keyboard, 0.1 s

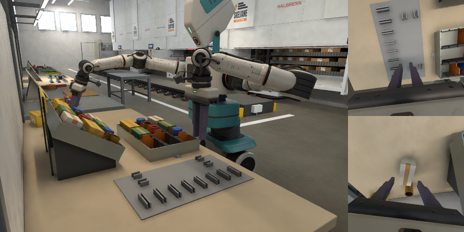R -547 311 1258, -37 93 -4, 12 0 -99, 81. L 90 272 794, 0 100 0, -52 0 85, 24. Base. Camera 1259, 0 25 97, 100 -1 0

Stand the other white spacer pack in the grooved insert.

R> f5
